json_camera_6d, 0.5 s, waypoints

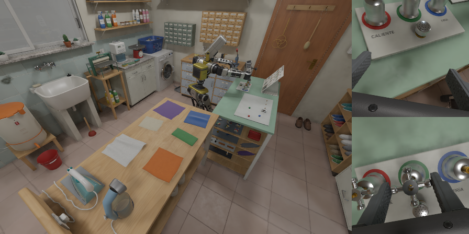R 974 -505 1948, 25 84 48, -52 53 -66, 58. L 867 -598 2104, 33 93 -15, -90 27 -34, 110. Base. Camera 1797, 1 -78 -63
{"right": {"position": [0.974, -0.505, 1.948], "rotation": [0.814, 0.085, -0.575, -0.524, 0.533, -0.664], "gripper": 0.058}, "left": {"position": [0.867, -0.598, 2.104], "rotation": [0.278, -0.250, -0.928, -0.900, 0.268, -0.342], "gripper": 0.110}, "base": [0.000, 0.000, 0.000]}

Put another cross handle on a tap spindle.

{"right": {"position": [0.973, -0.499, 1.953], "rotation": [0.814, 0.085, -0.574, -0.524, 0.532, -0.664], "gripper": 0.052}, "left": {"position": [0.867, -0.598, 2.104], "rotation": [0.278, -0.250, -0.928, -0.900, 0.269, -0.342], "gripper": 0.110}, "base": [0.000, 0.000, 0.000]}
